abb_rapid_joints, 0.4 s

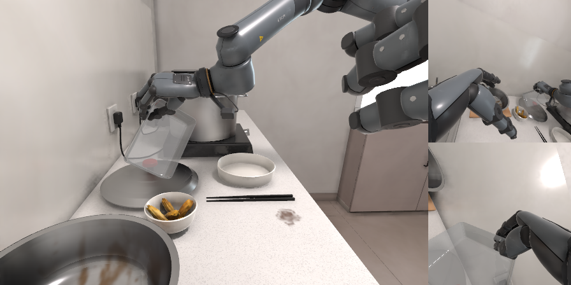R joints 109 38 -123 72 -150 41 -95, 804 -152 240, 61 -37 -70, 79 35 50, 0, tips 17 40 122, 24 55 124, 6 53 124, -13 50 120. L joints 9 34 26 129 75 -76 44, 533 276 361, 21 -82 -53, -98 -13 -18, 96, tips 17 13 122, 29 -106 124, 6 -107 125, -18 -107 121. Torso joints 729. Camera 681 422 371, -5 -94 -33, -100 5 1
T_ROB_R: MoveAbsJ [108.9,37.9,-123.0,72.0,-150.0,40.6,-95.2], vmax, fine, tool0;
T_ROB_R: g_MoveTo 0.0;
T_ROB_R: Set_thumb [16.7,40.4,122.2];
T_ROB_R: Set_index [24.2,55.2,123.7];
T_ROB_R: Set_middle [5.6,52.5,123.7];
T_ROB_R: Set_ring [-12.8,49.6,120.4];
T_ROB_L: MoveAbsJ [8.8,33.7,26.2,128.8,74.6,-76.3,44.0], vmax, fine, tool0;
T_ROB_L: g_MoveTo 96.0;
T_ROB_L: Set_thumb [16.8,12.6,122.0];
T_ROB_L: Set_index [29.1,-105.9,123.5];
T_ROB_L: Set_middle [5.6,-106.9,124.6];
T_ROB_L: Set_ring [-18.0,-107.0,121.0];
Set_torso [729.0];

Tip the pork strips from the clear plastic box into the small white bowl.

T_ROB_R: MoveAbsJ [109.5,46.9,-120.7,77.0,-141.9,30.1,-93.1], vmax, fine, tool0;
T_ROB_R: Set_thumb [19.2,64.4,111.2];
T_ROB_R: Set_index [23.3,39.9,116.8];
T_ROB_R: Set_middle [5.6,44.6,119.4];
T_ROB_R: Set_ring [-12.8,46.3,118.8];
